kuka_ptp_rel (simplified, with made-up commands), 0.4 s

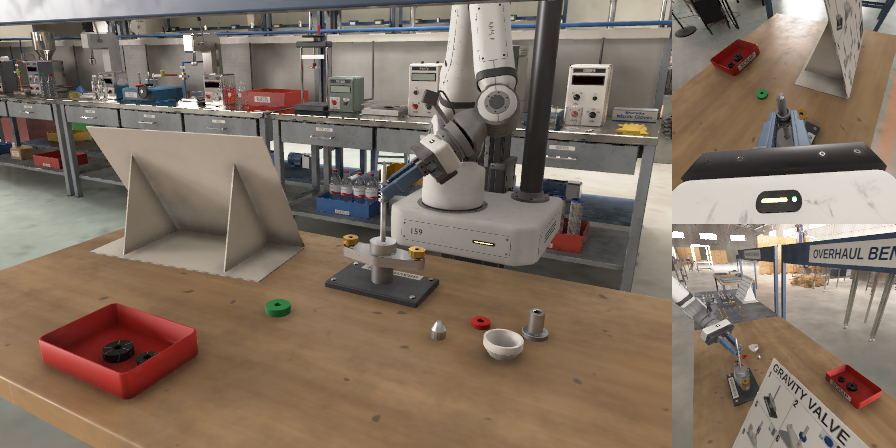R joints -31 9 138 -74 58 142, 453 21 182, 48 -66 -57, -81 -58 0, 18. Torso joints 505. Base. Camera 1275 421 420, -81 -50 -31, -52 85 -1

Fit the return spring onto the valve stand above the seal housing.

PTP_REL {A1 0.02, A2 1.42, A3 0.39, A4 -1.11, A5 -0.50, A6 2.05}
GRIP(12.7)
